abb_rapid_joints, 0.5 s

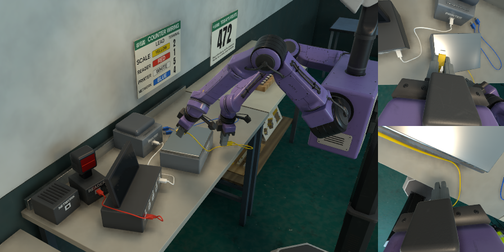R joints 102 -10 52 72 -52 -68 46, 500 77 77, 11 -5 -99, 71 -69 12, 3. L joints 143 17 1 104 14 -14 -17, 599 272 202, 48 -17 -86, -2 -98 19, 16. Torso joints 846. Base. Camera -75 1326 992, 44 -73 -52, -85 -52 1
T_ROB_R: MoveAbsJ [102.0,-10.0,51.6,71.5,-51.8,-68.4,46.4], vmax, fine, tool0;
T_ROB_R: g_MoveTo 3.4;
T_ROB_L: MoveAbsJ [143.2,16.5,1.0,103.7,13.9,-13.8,-16.9], vmax, fine, tool0;
T_ROB_L: g_MoveTo 15.9;
Set_torso [846.1];
Set_base [0.0,0.0,0.0];

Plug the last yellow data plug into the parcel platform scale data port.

T_ROB_R: MoveAbsJ [106.9,-3.3,61.1,70.9,-43.9,-64.7,52.0], vmax, fine, tool0;
T_ROB_R: g_MoveTo 0.4;
T_ROB_L: MoveAbsJ [149.9,17.9,-13.7,103.6,14.3,-23.1,-13.4], vmax, fine, tool0;
T_ROB_L: g_MoveTo 0.0;
Set_torso [845.2];
